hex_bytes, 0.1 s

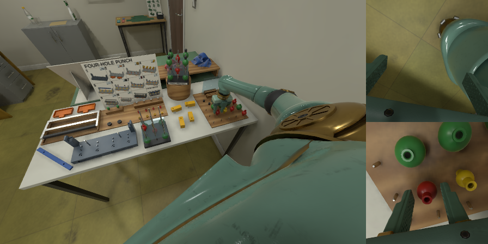R 230 593 571, 0 100 0, 98 0 19, 39. L -293 669 -246, 0 100 0, 79 0 62, 110. Base. Head -38 51. Camera 1418, 0 78 63, 100 0 0

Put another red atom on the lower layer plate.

801801815800800800A48800800800800800800000800800800800800
